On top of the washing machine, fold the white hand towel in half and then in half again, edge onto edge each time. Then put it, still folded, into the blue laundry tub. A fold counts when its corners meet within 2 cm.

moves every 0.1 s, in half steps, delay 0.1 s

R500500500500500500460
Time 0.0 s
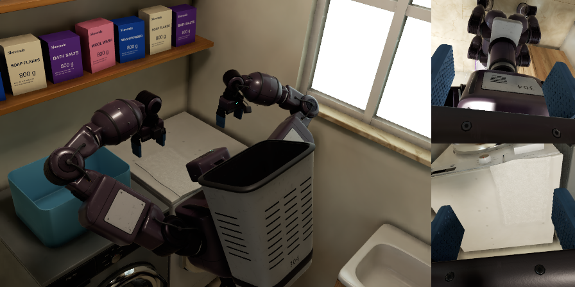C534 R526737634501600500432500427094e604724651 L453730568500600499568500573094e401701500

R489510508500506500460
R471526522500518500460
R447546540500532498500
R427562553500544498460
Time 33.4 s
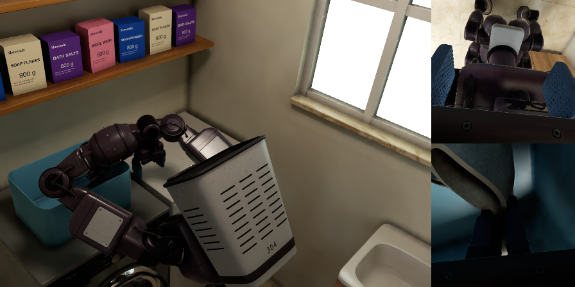C534 R397813615520596520566472570009e469749636 L453753568500600499568500573094e383741530

R474550473502500500500
R471542468496500503500
R467534464495500505500
R466528462493500507500
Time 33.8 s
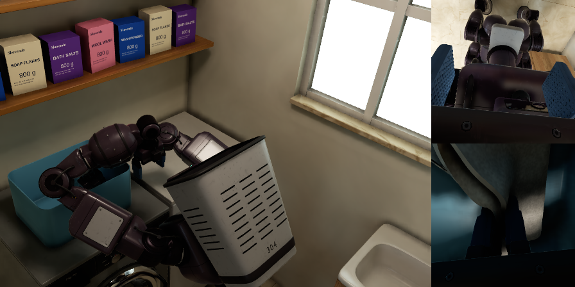C534 R393821610520596520566472570009e463756631 L453753568500600499568500573094e383741530

R466524462493500507500
R467520464491500507500
R472512472493500507500
R481506481495500507500
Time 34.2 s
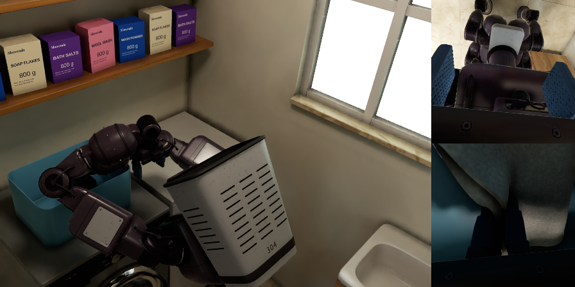C534 R385827602515598514567479571009e458762625 L453753568500600499568500573094e383741530

R490502489
hold
hold
R500500500498500500500
hold
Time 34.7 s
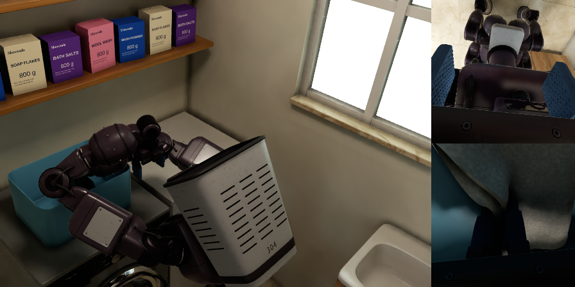C534 R383827600513598513568482571009e457764623 L453753568500600499568500573094e383742530

R498500498498500500527
R493500493
R490494489
R490484489
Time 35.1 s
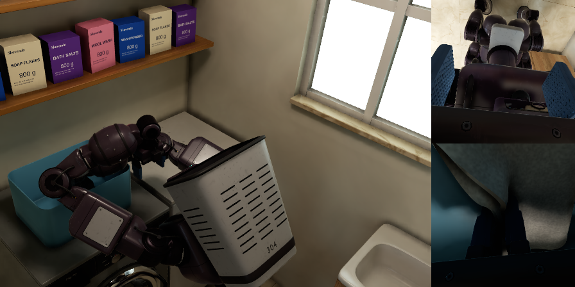C534 R383827599513598512567482572009e457764623 L453753568500600499568500573094e383742530

R493468493
R495450495500500502500e504470487
R500428498499500504500
R504404501495500505500
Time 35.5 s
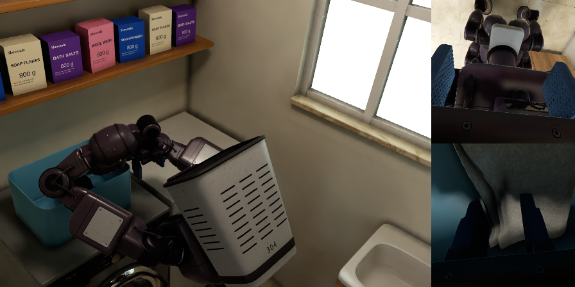C534 R381822598512598512568483572036e457762620 L453753568500600499568500573094e383741530

R511392506493500505500 L500500500
R514388510493500505500
R522386511493500507500
R528388514493500507500
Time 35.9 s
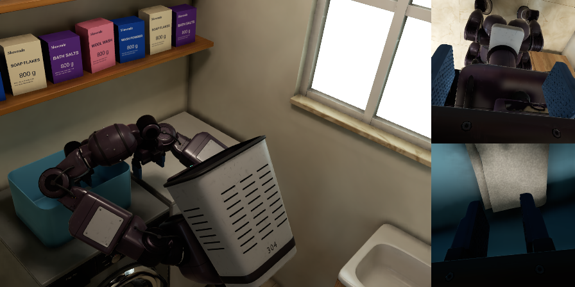C534 R383801599509599508568488572036e461751622 L453753568501600499568500573094e383741530

R541394520493500507500
R552404527493500505500e556456554
R567414533493500505500e564462567
R580428535493500505500e570474577
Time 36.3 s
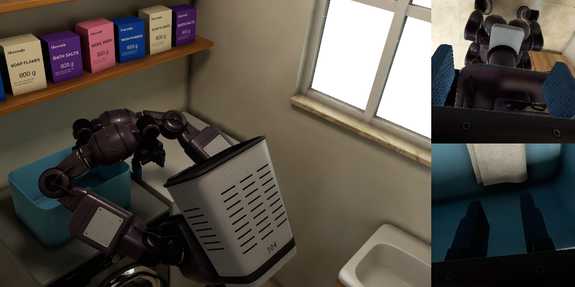C534 R389782602504600504568494573036e471739630 L453753568501600499568500573094e383741530

R588440536495500505500e577484582
R597452539
R602462538
R608466535e586492566
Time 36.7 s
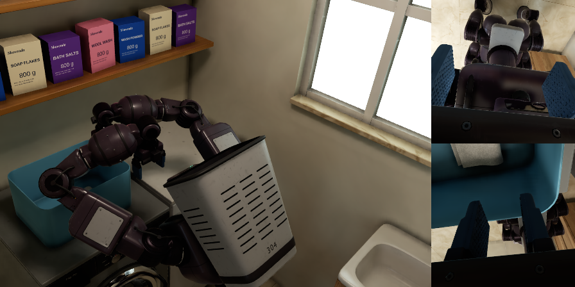C534 R408767610500600500568500573036e486735646 L453753568501600499568500573094e383742530

R612474530e582508567
R610484533
R597492528
R576496521
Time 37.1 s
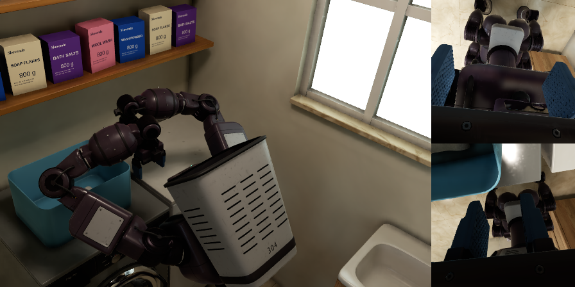C534 R430761616499600500568500573036e503735659 L453753568501600500568500573094e383741529

R548498511
hold
R504502501
hold
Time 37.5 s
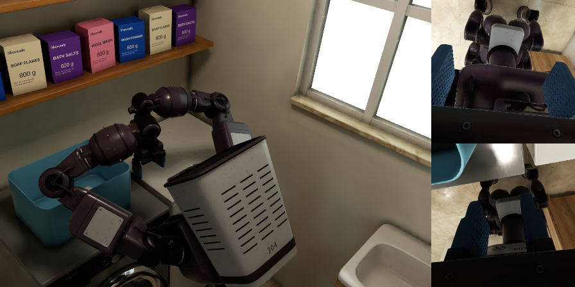C534 R441760620500600500568500573036e513735664 L453753568500600499568500573094e383741529

hold
hold
hold
hold
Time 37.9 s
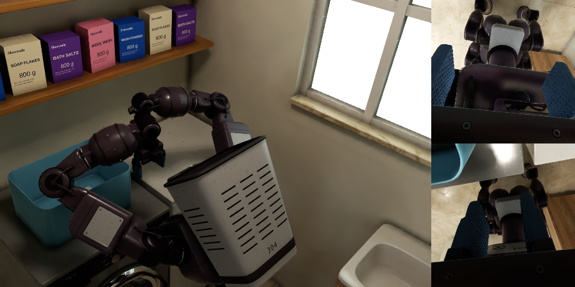C534 R441760620500600500568500573036e513735664 L453753568500600499568500573094e383741530

hold
hold
hold
hold
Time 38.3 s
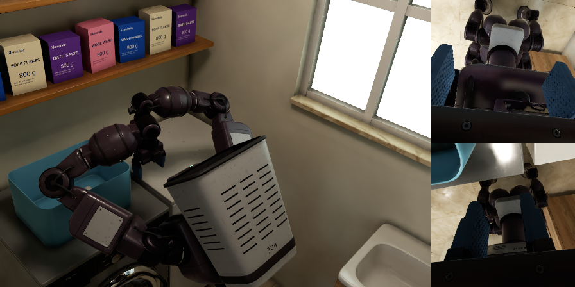C534 R441760620500600500568500573036e513735664 L453753568500600499568500573094e383741530

hold
hold
hold
hold
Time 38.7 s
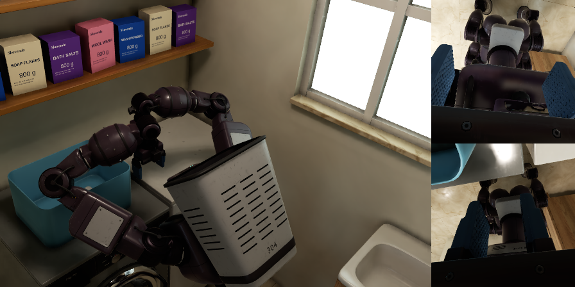C534 R441760620500600500568500573036e513735664 L453753568500600499568500573094e383741530

done
